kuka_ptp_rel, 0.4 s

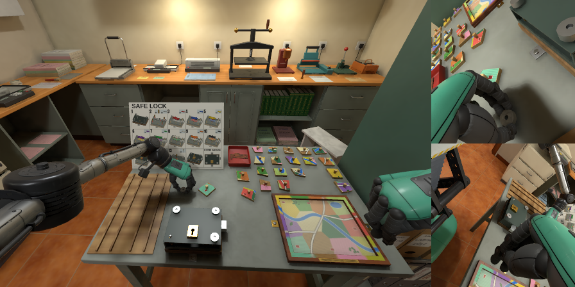R joints 7 55 17 129 105 -105 -48, 296 -260 1082, 0 0 -100, -2 100 0, 0, tips 15 61 117, 23 44 123, 5 40 120, -10 42 58, -21 41 53. L joints 70 26 -90 36 126 -66 -96, 567 193 816, 0 0 -100, -1 100 0, 18, tips 15 -28 124, 23 -61 125, 6 -62 125, -10 -40 63, -21 -39 57. Torso joints 325. Base. Head 6 34. Camera 111 10 1396, 80 9 -60, 11 -99 -1

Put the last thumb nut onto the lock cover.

R: SET_thumb({thumb_x 0.3, thumb_y -1.7, thumb_z 0.9})
R: SET_index({index_x -0.5, index_y 0.4, index_z 0.7})
R: SET_middle({middle_x 0.0, middle_y 0.1, middle_z 0.4})
L: PTP_REL {A1 0.93, A2 1.79, A3 0.05, A4 3.06, A5 -0.59, A6 -0.02, A7 1.75}
L: GRIP(3.0)
L: SET_thumb({thumb_x -0.7, thumb_y -1.8, thumb_z -1.0})
L: SET_index({index_x 0.5, index_y 1.5, index_z -0.3})
L: SET_middle({middle_x 0.1, middle_y 1.4, middle_z 0.0})
L: SET_ring({ring_x 0.1, ring_y -0.3, ring_z -4.5})
L: SET_little({little_x -0.3, little_y -1.1, little_z -2.4})
